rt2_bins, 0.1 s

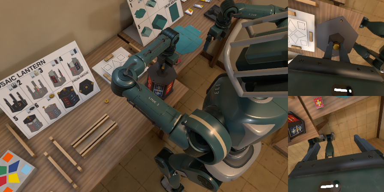R 343 -293 233, 0 0 -100, 0 -100 0, 110. L 416 -14 186, 0 0 -100, -100 -10 0, 21. Base. Camera 18 544 1039, 34 -38 -86, -67 -74 6

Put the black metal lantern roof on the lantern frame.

0 128 128 128 128 128 128 0 128 128 127 128 128 128 255 128 128 128
